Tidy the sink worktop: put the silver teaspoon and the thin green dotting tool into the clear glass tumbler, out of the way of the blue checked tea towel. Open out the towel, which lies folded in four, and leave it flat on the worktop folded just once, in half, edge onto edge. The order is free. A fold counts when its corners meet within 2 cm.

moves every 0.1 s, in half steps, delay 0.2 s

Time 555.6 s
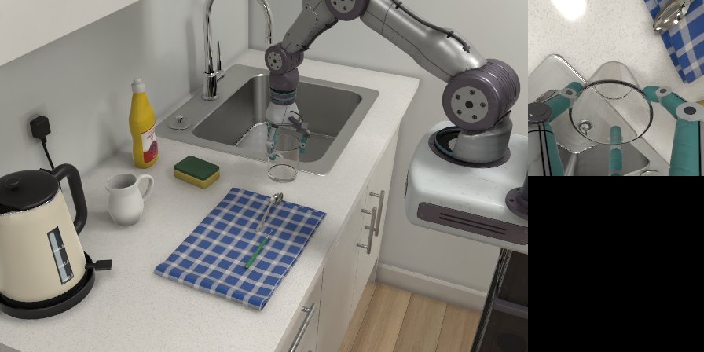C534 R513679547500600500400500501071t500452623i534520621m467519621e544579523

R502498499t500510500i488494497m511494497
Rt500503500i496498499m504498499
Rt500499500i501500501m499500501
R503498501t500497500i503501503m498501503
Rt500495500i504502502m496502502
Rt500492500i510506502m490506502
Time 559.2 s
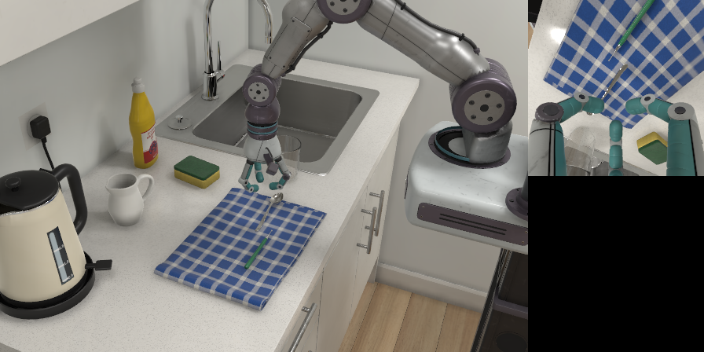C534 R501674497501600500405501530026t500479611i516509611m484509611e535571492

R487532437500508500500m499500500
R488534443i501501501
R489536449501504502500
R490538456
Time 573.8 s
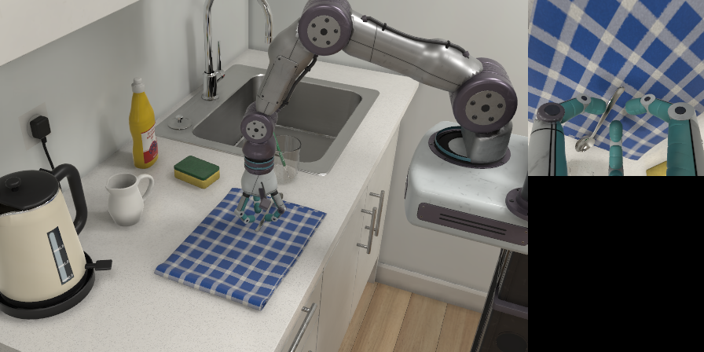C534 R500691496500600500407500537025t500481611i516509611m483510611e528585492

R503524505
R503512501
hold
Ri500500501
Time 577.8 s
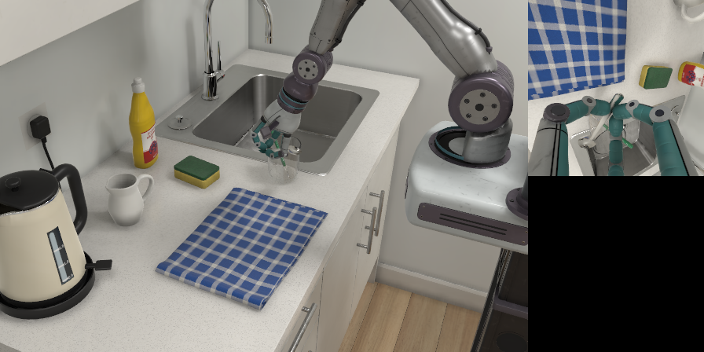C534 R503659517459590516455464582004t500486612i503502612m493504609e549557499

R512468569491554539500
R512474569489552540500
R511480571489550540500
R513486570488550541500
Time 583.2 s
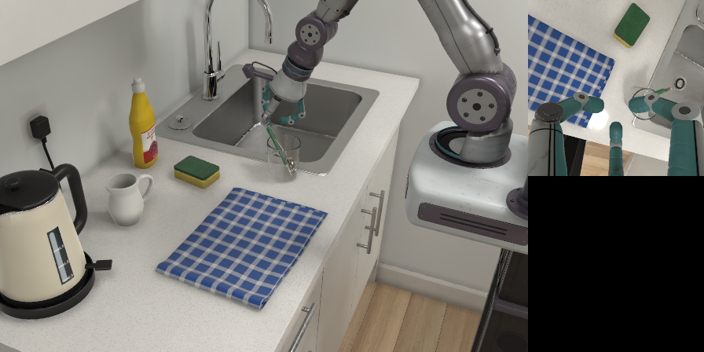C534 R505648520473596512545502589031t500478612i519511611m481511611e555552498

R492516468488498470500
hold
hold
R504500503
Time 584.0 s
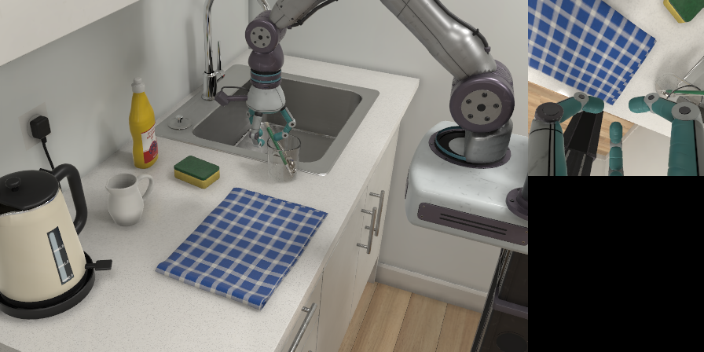C534 R503652510500600500542500591031t500478612i519511612m481511612e546559497

Rt500462507i531518507m469518507
Rt500473500i525514500m475514500
Rt500486498m485509498
hold
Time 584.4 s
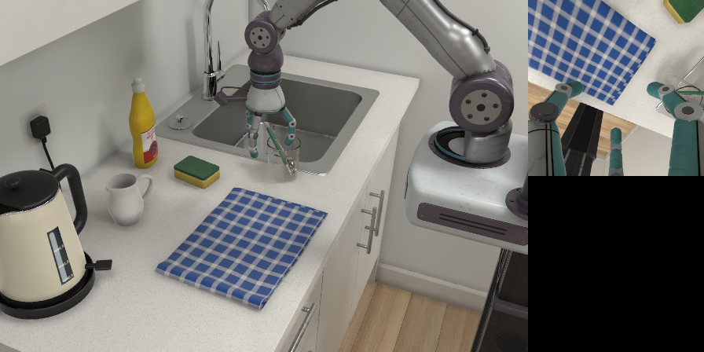C534 R503652510500600500542500591103t500440625i549529625m451528625e546559497

hold
hold
R512504493t500505500i495497500m505497500
R521510484t500513500i489494500m511494500
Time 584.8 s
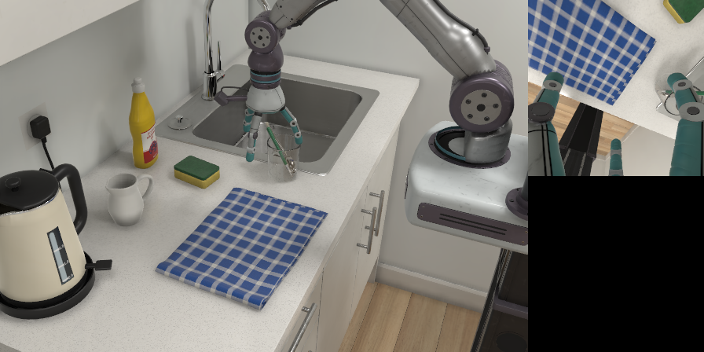C534 R503652510500600500542500591119t500431623i559534623m440534623e546559497

R523512483i489494500m510494500
R519510485t500509500i490494500m509495500
R511506492t500506500i490494500m510494500
Rt500505500i490494500m510494500
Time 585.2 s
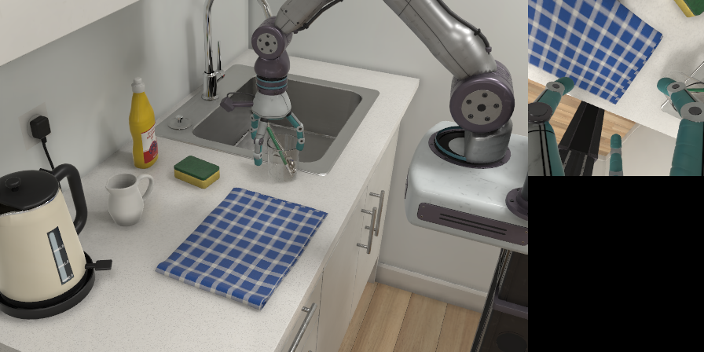C534 R506654507500600500542500591099t500443624i548528623m451528623e547558495

Rt500505500i496498500m509495500
Rt500506500i496498500m504498500
Rt500508500i497498500m503498500
Rt500498500m503498500
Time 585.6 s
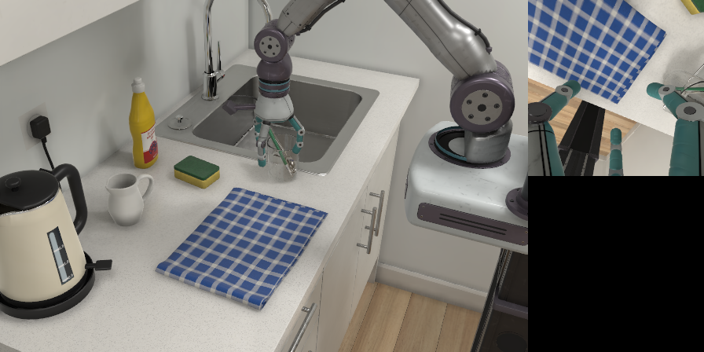C534 R507654506500600500542500591080t500450624i539523623m462522623e547557495

Rt500502500i492495499m509495499
Rt500503499i499500500m501500500
R503504501
R503514501t500504499e502514499
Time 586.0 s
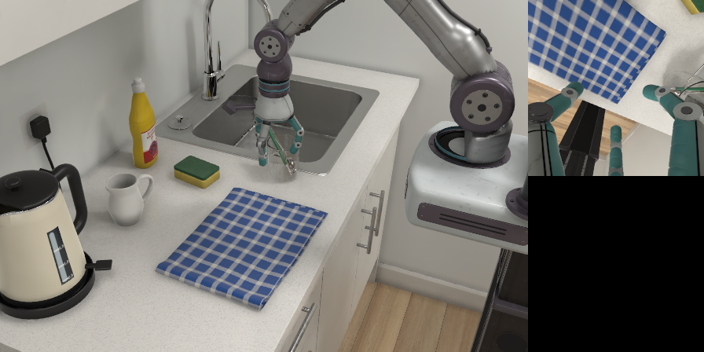C534 R507654506500600500542500591068t500455624i533519623m467519623e547557495

R503528501t500502500e502530499
R504540503e502540499
R504550503e496546502
R503550501e496546500
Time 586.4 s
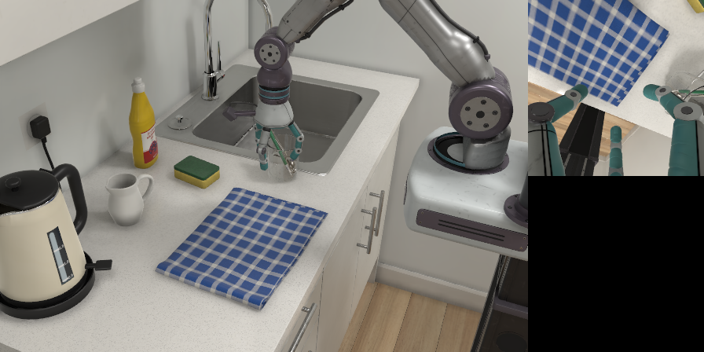C534 R507659506500600500542500591069t500458623i536521623m465520623e547561495

R503544501e497542499
R503540501e500540500
R503540501e500542500
R501542502e502542499
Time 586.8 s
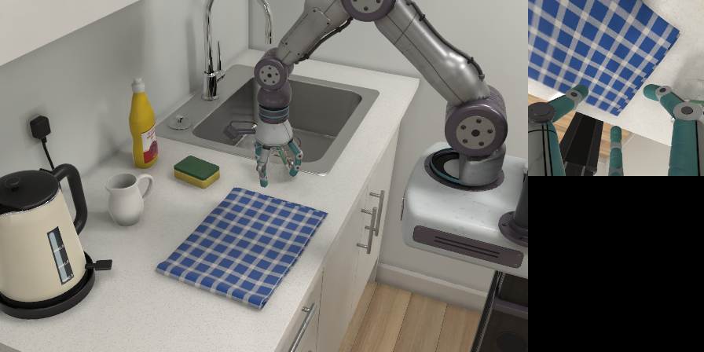C534 R507669506500600500542500591069t500458623i536521623m464521623e546570495

R501540502e502542499
R503542501e502542499
R503542501e502542499
R503544501e500544500
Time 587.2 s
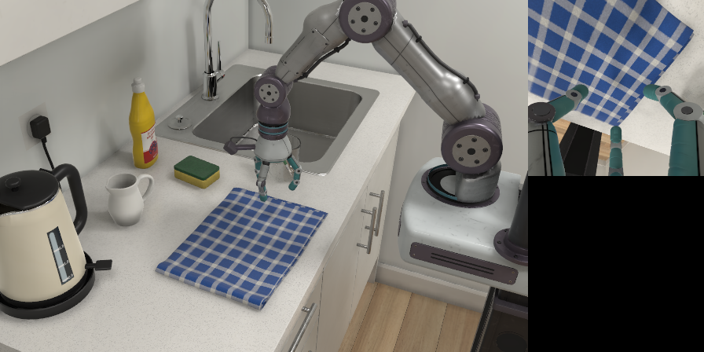C534 R507678506500600500542500591069t500458623i536521623m464521623e546579495

R501542502e500542500
R503536501e504538498
R503524501e508530498
hold
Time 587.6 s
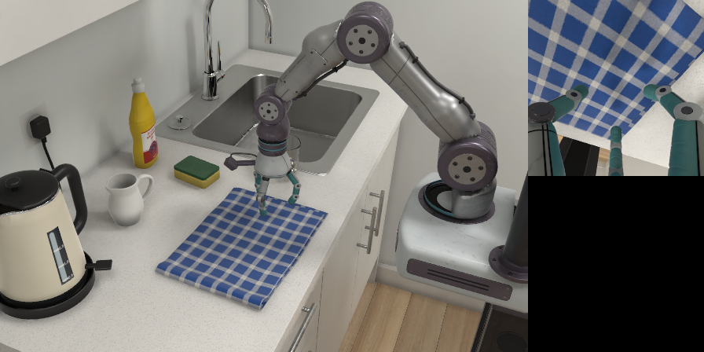C534 R507687506500600500542500591069t500458623i536521623m464521623e546588495

hold
hold
hold
hold
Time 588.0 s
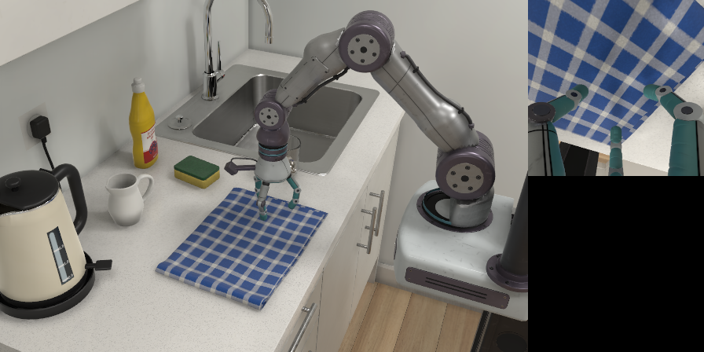C534 R507689506500600500542500591069t500458623i536521623m464521623e547592495

R501510502
R501520502501502502500
R501522502
R503518501
R503510501
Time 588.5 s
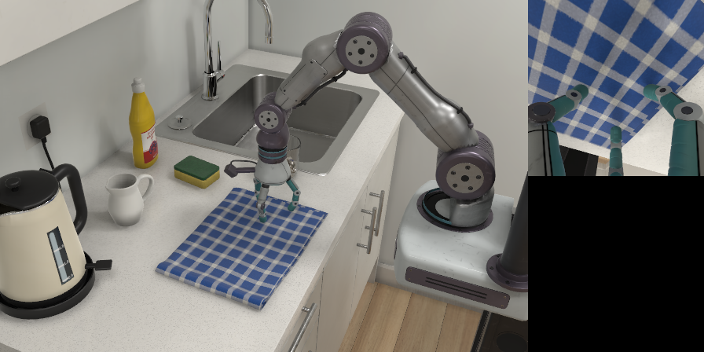C534 R507692506500600500543500590069t500458623i536521623m464521623e546593495

hold
R501502502
hold
Rm499501500
hold
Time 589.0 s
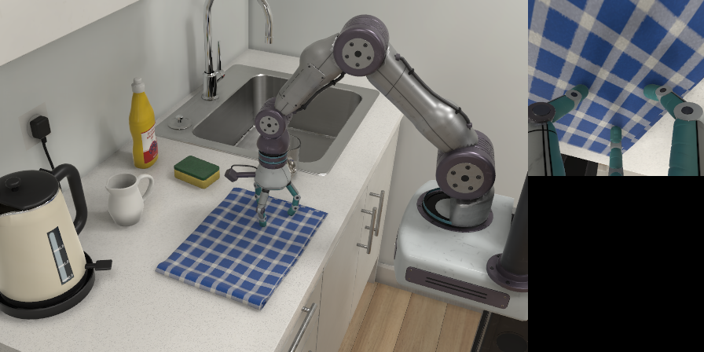C534 R507694506500600500543500590069t500459623i536521623m464521623e545594496

R503504501
hold
hold
R501504502i501500500
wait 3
Rt500499500
Rm498501500
hold
Ri501501501
Rt500505500i496498500m503498500
Rt500504500i495497500m505497500
Rt500508499i489494499m511494499
Rt500512498i484491497m516491497
Rt500512498i485492497m515492497
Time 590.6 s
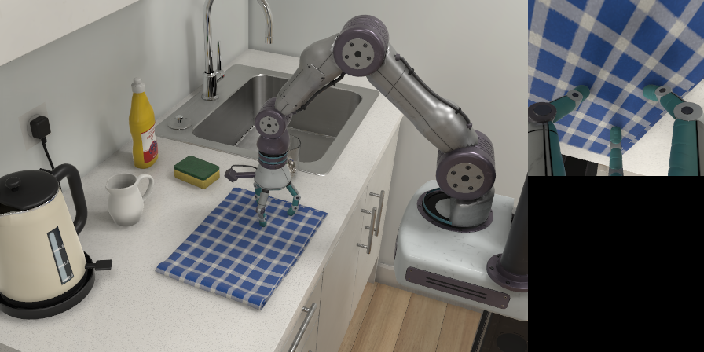C534 R507694506499600500543500590067t500461623i535520623m465520623e545595496

Rt500509499i490494498
R503502501i496498500m504498500
R503502501i499500501m500500501
Rt500502501i501501502m499501502
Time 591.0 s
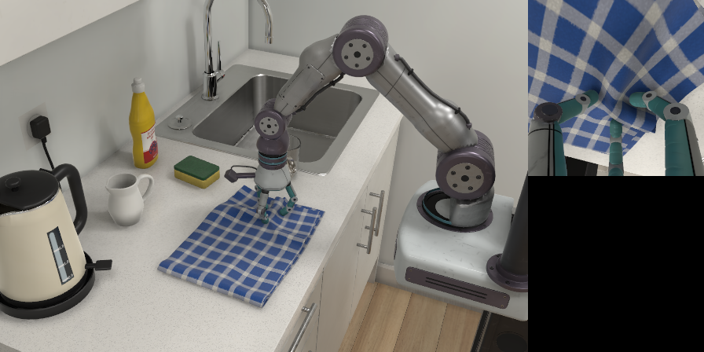C534 R507694506499600500543500590037t500472621i520512620m480512620e545595496

Rt500501501m498501502
Ri502501501
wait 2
R501498502t500502500i499500500m500500501
R501494502t500506499i495497499m504497499
R501494502t500510497i490494496m509495496
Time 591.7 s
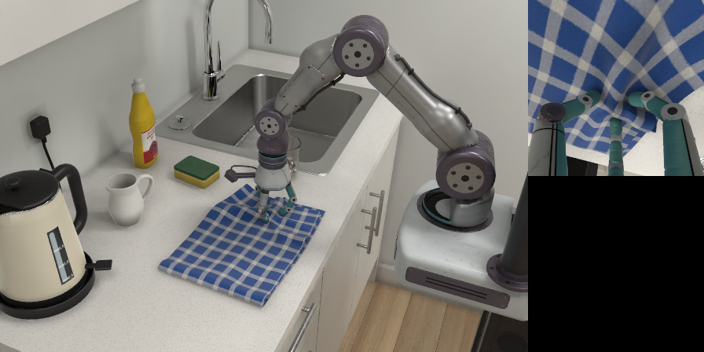C534 R507694506499600500543500590036t500473622i520512622m480512622e545595495

Rt500510497i489494496m511494495
R503498501t500508498i491495497m509495497
Rt500505499
Rt500504500m504498500
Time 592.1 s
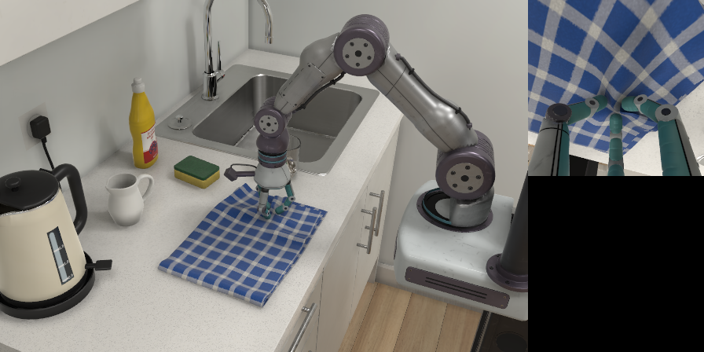C534 R507693506500600500543500590016t500483620i511507619m488507619e545594495

Rt500501501i500500501m500500501
Rt500499501i502501502m498501502
Rt500498502i503502503m497502503
Rt500498502m497502503
Ri502501502m497502502
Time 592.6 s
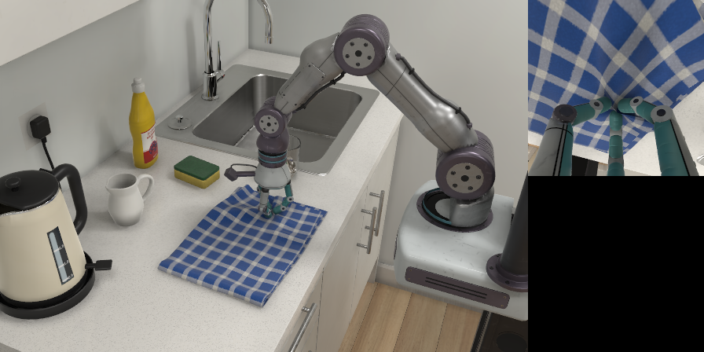C534 R507693506500600500543500590010t500486620i509505619m491505620e546594495

hold
hold
Ri501501501
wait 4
Rt500499501
Rt500502499i497498498m503499499
Rt500506498i492496496m507496497
Rt500510496i489493494m511494494
hold
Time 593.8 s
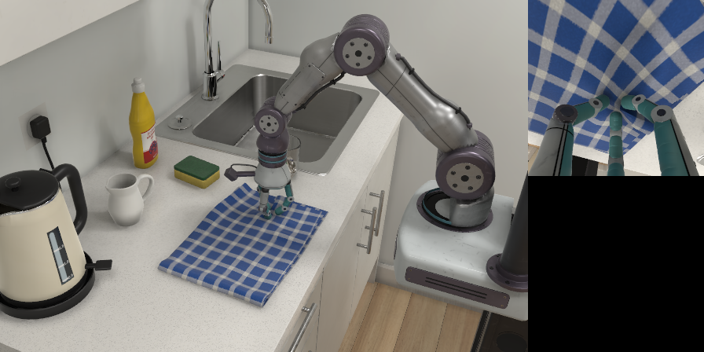C534 R507693506500600500543500590014t500485622i511507622m489507622e545594495

Rt500505498i493496497m507496497
Rt500503499
hold
Rt500504498i492496496m507496496
Ri493496496
hold
Ri492495496m508495496
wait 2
R502482499t500505498i492495495
R501462497
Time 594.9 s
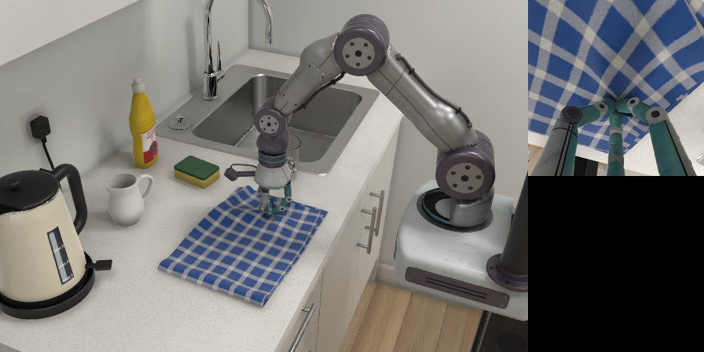C534 R507693506500600500543500590002t500492620i506504621m493504621e545594495

R500452496m509495495
R499450494t500505498i491495495
R499450494
R500456496
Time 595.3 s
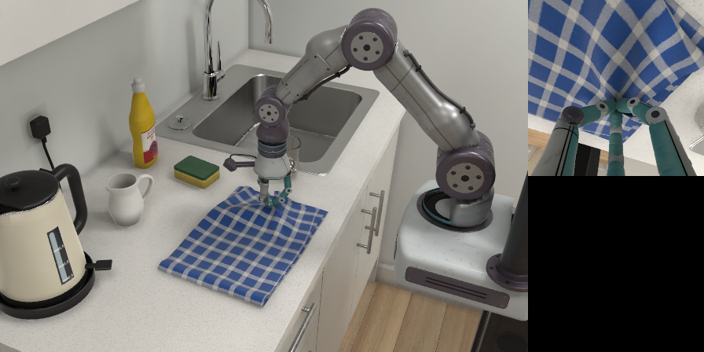C534 R506686505499600500543500590002t500493620i506504621m493504621e548591494

R501472497t500506497i490494494
Rm510494494
hold
hold
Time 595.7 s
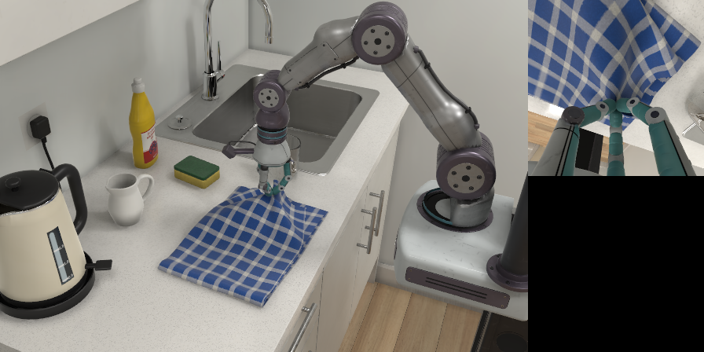C534 R506678504499600500543500590001t500493621i506504621m493504621e552588492

hold
R502514504
R503528505
R504536507
R504536507
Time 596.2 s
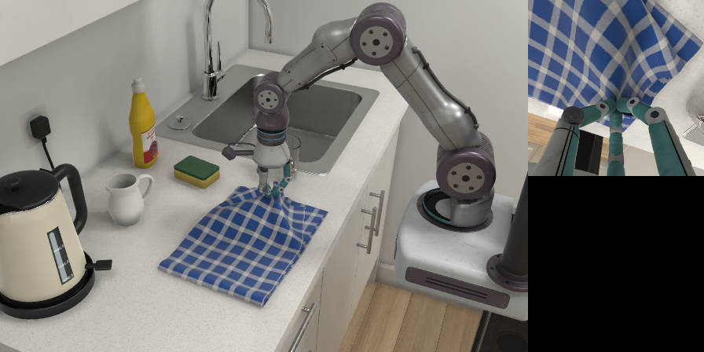C534 R506681504500600500543500590001t500493621i506504621m494504621e551589493

R506536506
R506534506500500500500
R504532507
R504528507
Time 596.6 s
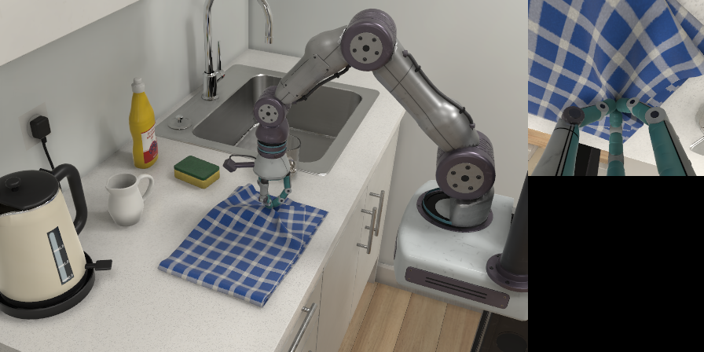C534 R506688505500600500543500590001t500493621i506504621m494504621e548591494

R504516503
R503504501
hold
hold
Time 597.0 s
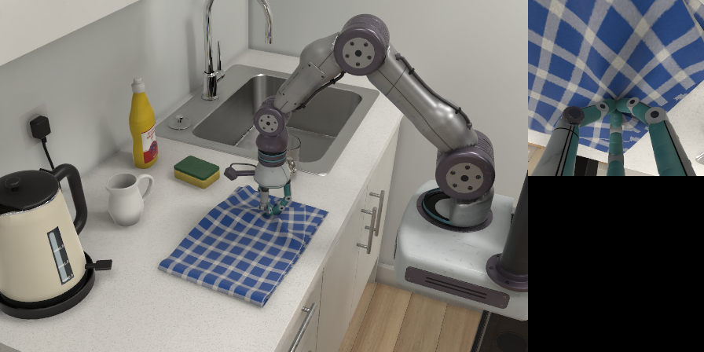C534 R507693506500600500543500590001t500493621i506504621m494504621e546594495

Rt500502499i493496496m506496496
Rt500488502i508504501m492504501
Rt500471503i524514502m476514502
Rt500469502i529517502m471517502
Rt500478500
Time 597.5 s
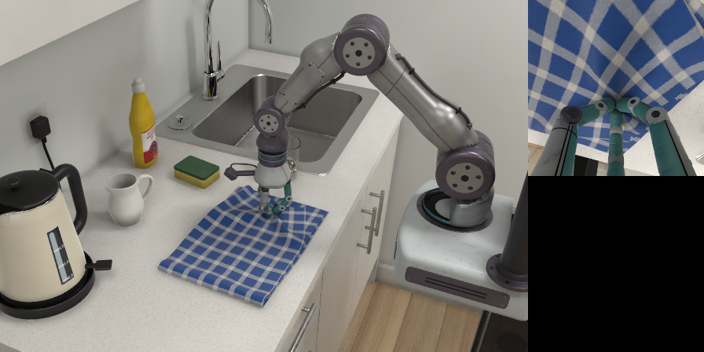C534 R507693506500600500543500590020t500481623i513508622m487508622e546594495

hold
hold
hold
Rt500499500
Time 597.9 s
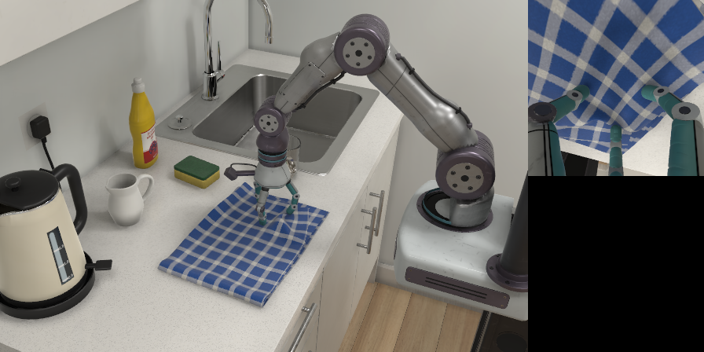C534 R507693506500600500543500590067t500459623i535520623m465520623e546594495

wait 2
R510486502
R516476500
R518488500
R518508500
R512520501
